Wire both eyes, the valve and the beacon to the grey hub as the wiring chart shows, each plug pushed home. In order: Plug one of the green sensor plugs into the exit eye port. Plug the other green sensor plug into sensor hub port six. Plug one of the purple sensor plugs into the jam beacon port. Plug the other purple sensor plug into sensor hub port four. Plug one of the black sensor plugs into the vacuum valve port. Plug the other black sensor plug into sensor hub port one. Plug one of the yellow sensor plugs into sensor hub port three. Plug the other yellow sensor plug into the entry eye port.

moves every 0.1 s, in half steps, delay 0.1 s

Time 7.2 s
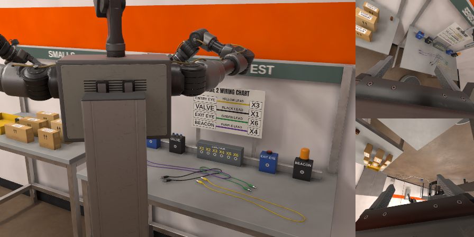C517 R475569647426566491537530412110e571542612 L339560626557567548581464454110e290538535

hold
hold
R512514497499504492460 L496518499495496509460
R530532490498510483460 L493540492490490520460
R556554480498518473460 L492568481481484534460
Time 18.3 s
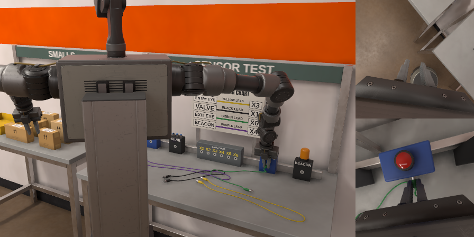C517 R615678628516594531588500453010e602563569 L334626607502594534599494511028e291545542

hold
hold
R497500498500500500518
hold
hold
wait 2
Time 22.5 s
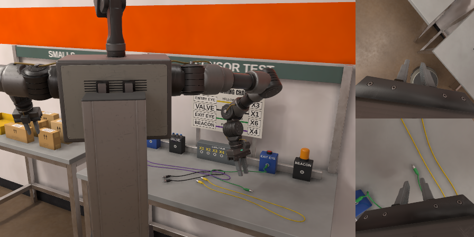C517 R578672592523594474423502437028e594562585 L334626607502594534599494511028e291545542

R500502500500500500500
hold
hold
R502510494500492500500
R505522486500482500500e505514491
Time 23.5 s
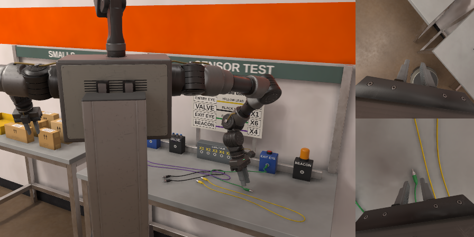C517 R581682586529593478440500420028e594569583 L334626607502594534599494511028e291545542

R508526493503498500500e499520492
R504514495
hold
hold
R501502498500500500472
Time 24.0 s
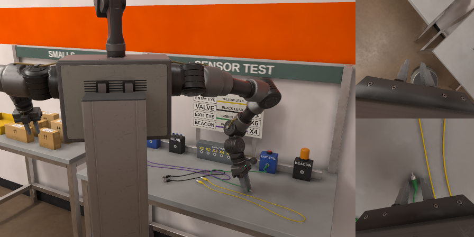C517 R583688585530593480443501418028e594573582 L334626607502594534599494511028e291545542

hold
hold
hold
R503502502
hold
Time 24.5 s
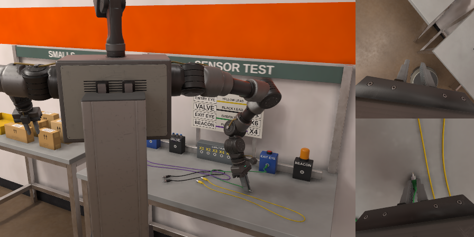C517 R583688585529593480443501418012e594573582 L334626607502594534599494511028e291545542

hold
hold
R502482501500500500500
R502456501500502500500
R499426504506508499500
R498410509512520497500
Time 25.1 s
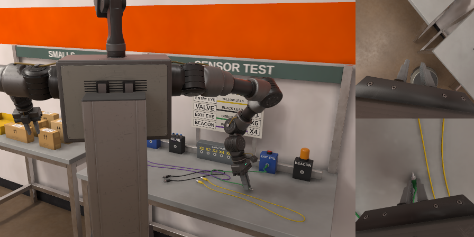C517 R583684585529593480442500418012e595570580 L334626607502594534599494511028e291545542

R495426519529544495500
R494456528543566493500
R493478535552580495500
R493488538551582499500
R495490536552584505500
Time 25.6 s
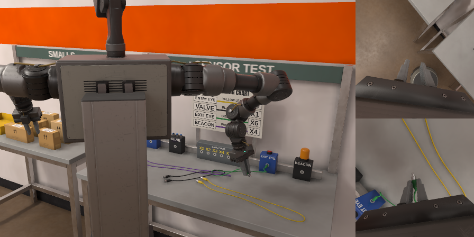C517 R582669590528596495415522452012e601562570 L334626607502594534599494511028e291545542

R495490536549584508500
R493490535547584511500
R493492535543584513500
R493492535539586518500
R493494535537588521500
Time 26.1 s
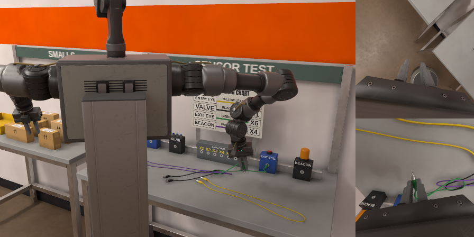C517 R580667599525595516407520532012e604560563 L334626607502594534599494511028e291545542

R493496535534588521500
R493496532531586522500e499496512
R494496531527586524500e496496515
R493496532526588525500
R491500531525588527500
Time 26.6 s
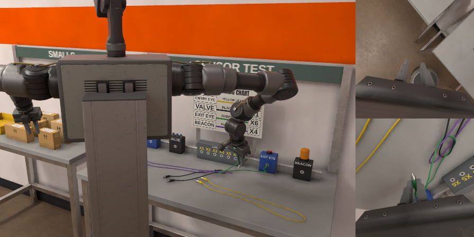C517 R579666608523594525456487589012e604559564 L334626607502594534599494511028e291545542

R493500532523588526500
R494498531523588526500
R494498531522588527500
R494498531524588528500
R493496532522588530500
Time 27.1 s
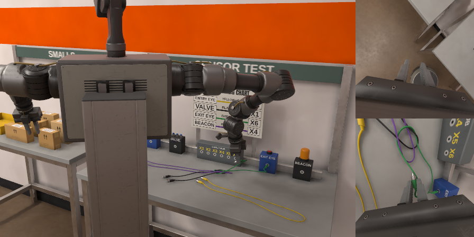C517 R577666616522594527534467588012e602561568 L334626607502594534599494511028e291545542

R491496531521588529500
R493496532521588529500
R493496532520588530500
R494494531521588532500e492496517
R492494529520586530500e496496515
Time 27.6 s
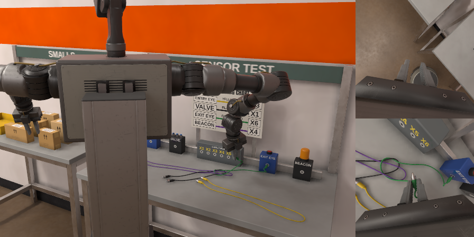C517 R575665624519594529591472530012e601563571 L334626607502594534599494511028e291545542

R493496532518584529500
R494508534515574527500
R498520539513562523500
R503540545508542516500
R505556549505522509500
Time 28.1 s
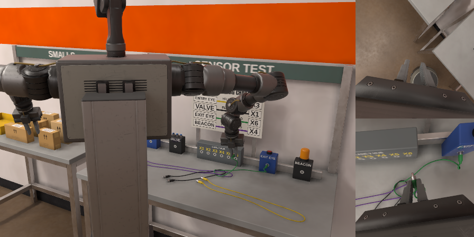C517 R574666633517594530593495462012e599564576 L334626607502594534599494511028e291545542

R507554543
R506542532
R502522517
R500508503500500500500
hold
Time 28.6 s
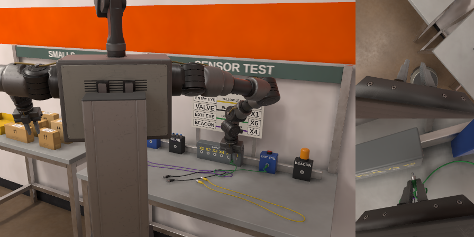C517 R575677642516594530588500453012e594571583 L334626607502594534599494511028e291545542

hold
hold
R504502511
R508506519
R510506520
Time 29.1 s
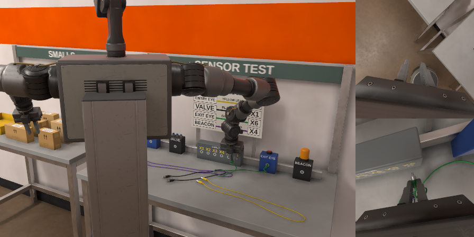C517 R575677642516594530588500453012e593571583 L334626607502594534599494511028e291545542

R509504517
R509500515
R507498513
R509498515
R509498517
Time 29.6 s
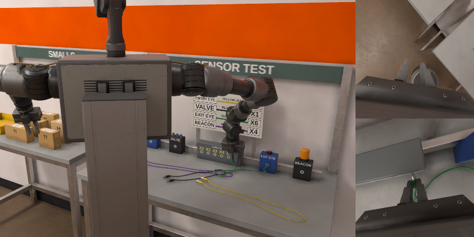C517 R577678646516594530589500453012e592572585 L334626607502594534599494511028e291545542

R511500521
R513500523
R513500523504502498500
Re498494506
hold
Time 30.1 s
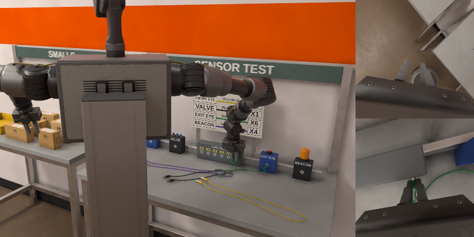C517 R578678648515595529589500454012e591572587 L334626607502594535599494511028e291545542

hold
hold
R507500511
R505500506
R502500501
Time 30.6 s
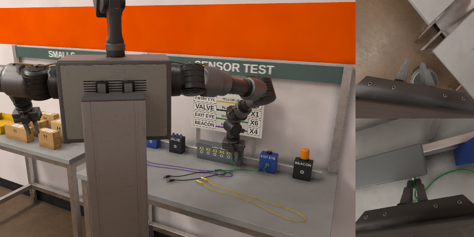C517 R578678648515594529588500453012e591572587 L334626607502594534599494511028e291545542

R500500497
hold
hold
hold
R498498499500500500517
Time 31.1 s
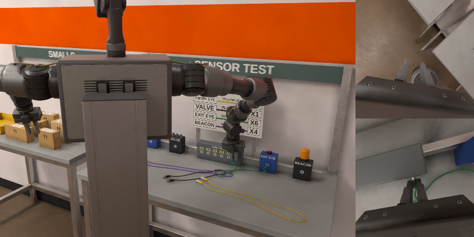C517 R578678648516594530588500453012e591572586 L334626607502594534599494511028e291545542

hold
hold
hold
hold
hold
R498482493
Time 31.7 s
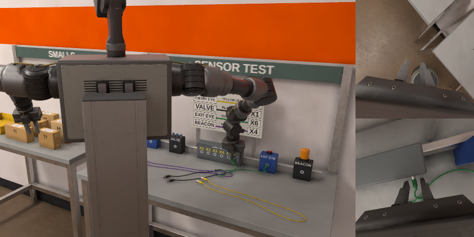C517 R578678648516594530588500453029e591572586 L334626607502594534599494511028e291545542

R491460483
R474438465500498500500
R454430452498492499500
R416446471498476496500
R384474499496458495500e473500545
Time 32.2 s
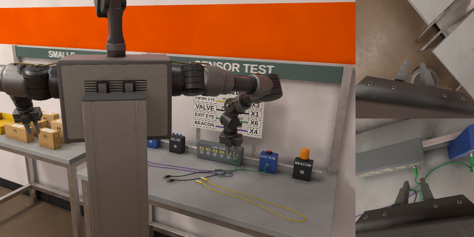C517 R571666641516594531590499456029e596566581 L334626607502594534599494511028e291545542

R366498526496446492500
R362506538496442492500
R361508539496442492500
R363506536496442492500e424518582
R363506533498442493500e419514579
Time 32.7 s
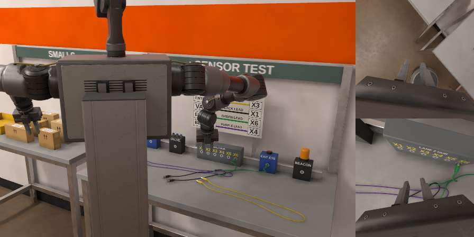C517 R538665648506594533600492502029e584569597 L334627608502594534599494511028e291545542

R363506533496442495500e417512572
R363508533496442499500e415512564
R363506536494442501500
R365508534495442504500
R360506534495440506500
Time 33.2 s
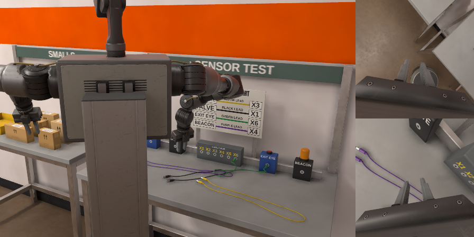C517 R503667657492595530585491552029e563573615 L334627607502594534599494511028e291545542

R360506531495440509500e407508542
R361506529496440512500e401504540
R374508529499444512500
R385510528500450513500
R420518519501466508500
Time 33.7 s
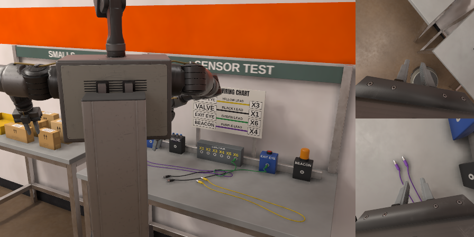C517 R469669665472594517549499587029e539575625 L334626607502594534599494511028e291545542

R453522512501482506500
R482518504
hold
hold
hold
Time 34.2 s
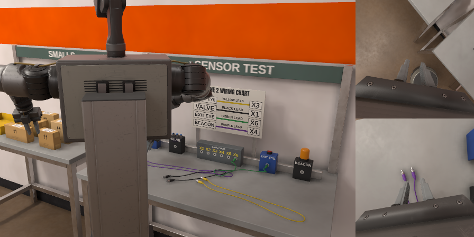C517 R460673667467593513538500592029e528578627 L334626607502594534599494511028e291545542

hold
R493520502500494500500
R486542502500490500500
R479560501500488500500
R476562504500490500500
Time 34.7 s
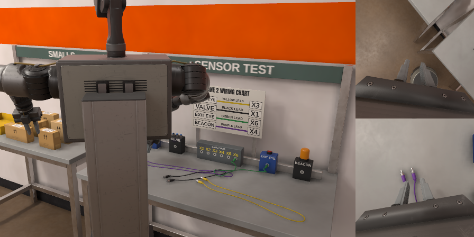C517 R458678667466593512534500594029e525581626 L334626607502594534599494511028e291545542

R481552505
R488536503
R496518502
R500506500503500500500
hold
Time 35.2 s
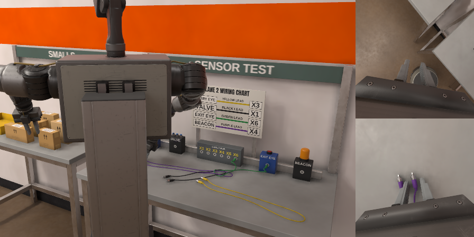C517 R454688668466593510531501595029e515588624 L334626607502594534599494511028e291545542

R500500500500500500472
hold
hold
R500500500
hold
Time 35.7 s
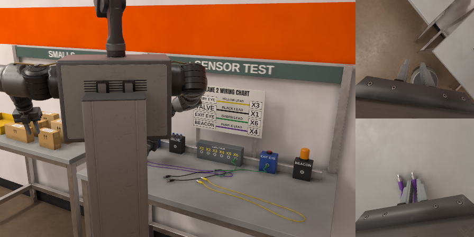C517 R454688668466593511531500595011e515588624 L334626607502594534599494511028e291545542

hold
hold
hold
R500478500e509480507
R503454500e523464513
R511422499501504498500e545446517
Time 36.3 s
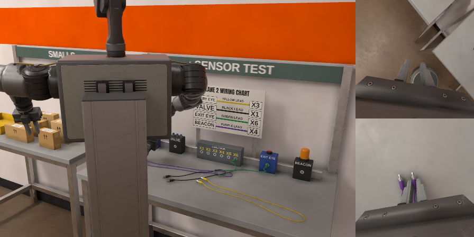C517 R454685668466593511531500595011e516587625 L334626607502594534599494511028e291545542

R527412488501510496500e562440515
R568426474503522490500e588448504
R610456459505534486500e610466489
R636478451507542485500e617480477
R642486450509544485500e610486469
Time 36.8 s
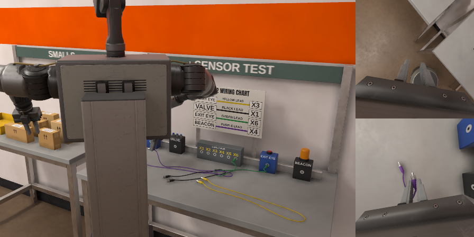C517 R470669662476595520547494588011e534575626 L334627607502594534599494511028e291545542

R639490451508542486500e598488465
R640492446507544488500e596490458
R637494447505544491500e591488454
R636496446505542494500
R637496447504542495500
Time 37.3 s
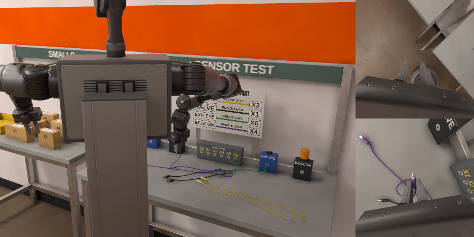C517 R506667649495595532575482563011e560572617 L334627607502594534599494511028e291545542

R636498446502542497500
R636500446500542497500e586486428
R634500444498540499500e581480421
R636498446500540500500e580474413
R634500444502540501500
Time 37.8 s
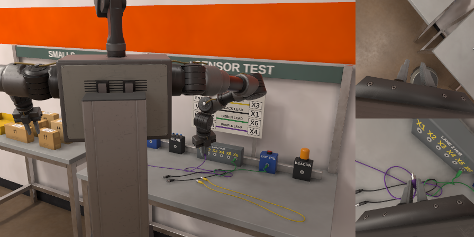C517 R540666635509594532593480532011e583569599 L334626607502594534599494511028e291545542

R634500444503540502500
R634500444502540504500
R635500443504540505500
R633500446505540506500
R634500444507540508500
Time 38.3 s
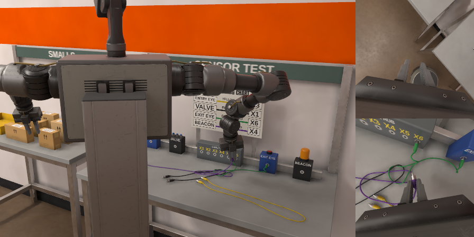C517 R574666621517594529599483497011e600562572 L334626607502594534599494511028e291545542

R633498446509540512500
R631498445507538513500
R629500448509536515500
R617502457507532513500
R603508468505526509500
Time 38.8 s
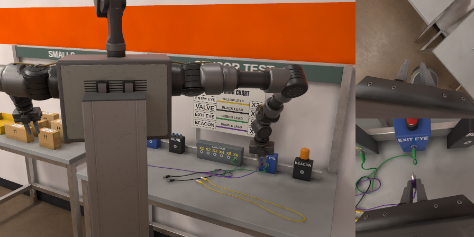C517 R607666607517594530593495464011e607553549 L334626607502594534599494511028e291545542

R589520486504518505500
R577530502503510502500
R560532514502504501500
R546528515500502500500
R524516508
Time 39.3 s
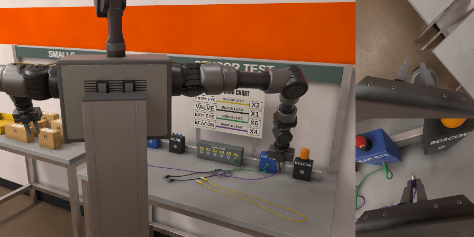C517 R627672606516594531588500453011e607554549 L334626607502594534599494511028e291545542

R509504502
hold
hold
hold
hold
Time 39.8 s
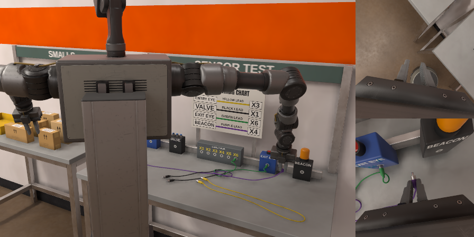C517 R629673606516594530588500453011e607556551 L334626607502594534599494511028e291545542

R518504496
R537508491
R554514486
R563516483
R568516484
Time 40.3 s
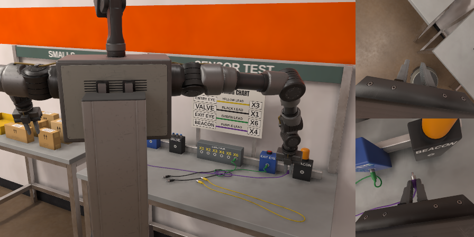C517 R637675605516594530588500453011e606558553 L334626607502594534599494511028e291545542

R564514486
R552512495
R538506504
R523502513
R514500518
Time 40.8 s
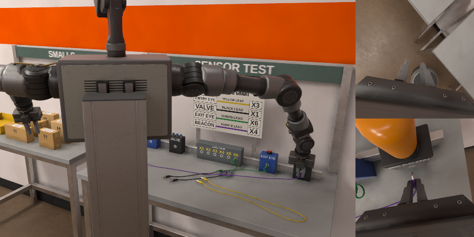C517 R650678603516594530588500453011e605564558 L334626607502594534599494511028e291545542

R511500519
R509500517
R508500516
R511500519
R513500523
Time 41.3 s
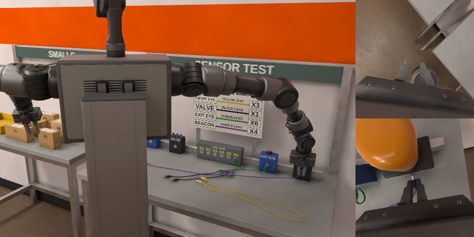C517 R652678607516594529588500453011e603567561 L334626607502594534599494511028e291545542

R514500524
hold
R511500516
hold
R509500517
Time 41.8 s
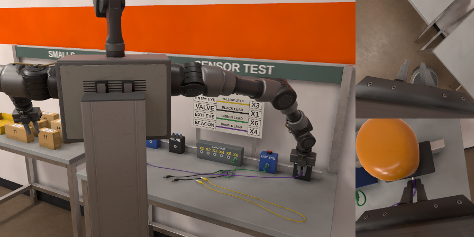C517 R653678608515595529588500453011e602569563 L334626607502594535599494510028e291545542

L503500502
R511500516
hold
R507500511 L504500505
R505500506
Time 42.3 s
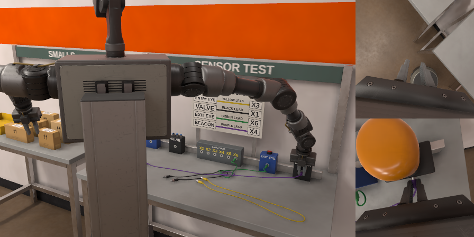C517 R653678608515595529588500453011e602569563 L334627607502594535599494511028e291545542

R502500501
R498500499
R498500499
hold
hold
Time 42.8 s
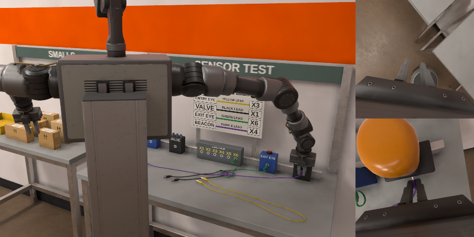C517 R653678608516594530588500453011e603567562 L334626607502594534599494511028e291545542

R498500496500500500517 L500500500
hold
R498500496
hold
R499498502 L498500499
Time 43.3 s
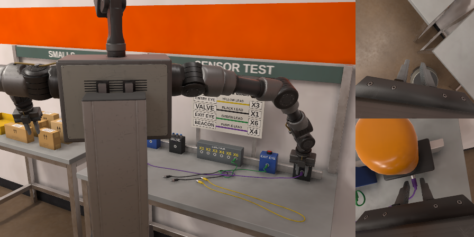C517 R653678607516594530588500453028e603567561 L334626607502594534599494511028e291545542

hold
hold
hold
R498480493
R492458484
R474434465500498500500
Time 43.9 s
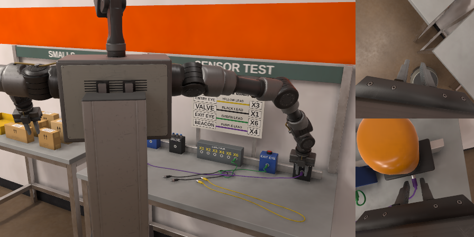C517 R652677607516594530588500453028e604566560 L334627607502594534599494511028e291545542

R448428452500494500500
R411446474498484496500e512438419
R380474508496472492500e505472454
R363494536495466491500e500492487
R363502546493466489500e499502512
